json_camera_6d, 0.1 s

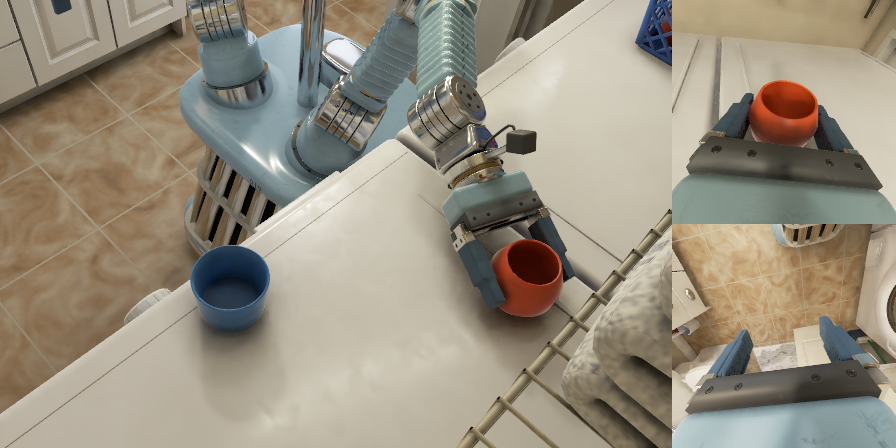R -495 -397 1166, -9 59 80, 71 60 -37, 94. L 212 65 761, 36 89 -29, -92 27 -30, 81. Camera 1645, 9 -59 -80
{"right": {"position": [-0.495, -0.397, 1.166], "rotation": [0.703, -0.531, 0.473, 0.705, 0.605, -0.370], "gripper": 0.094}, "left": {"position": [0.212, 0.065, 0.761], "rotation": [0.187, -0.377, -0.907, -0.915, 0.269, -0.301], "gripper": 0.081}}

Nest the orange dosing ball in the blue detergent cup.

{"right": {"position": [-0.495, -0.397, 1.166], "rotation": [0.703, -0.531, 0.474, 0.706, 0.604, -0.370], "gripper": 0.094}, "left": {"position": [0.213, 0.065, 0.759], "rotation": [0.187, -0.376, -0.908, -0.915, 0.269, -0.300], "gripper": 0.076}}
